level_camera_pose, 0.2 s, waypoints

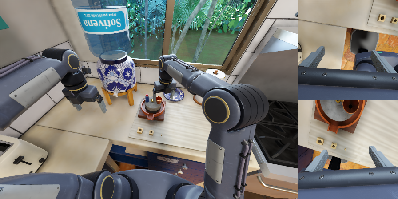R 84 438 447, 0 100 -1, 96 1 27, 97. L -261 363 304, 0 100 0, 99 0 -12, 110. Base. Camera 694, 0 71 71, 100 0 0
R521609362500600499596501527097 L435591326500600500599500488110 B500500500

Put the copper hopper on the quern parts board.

R523612369500600500595500532097
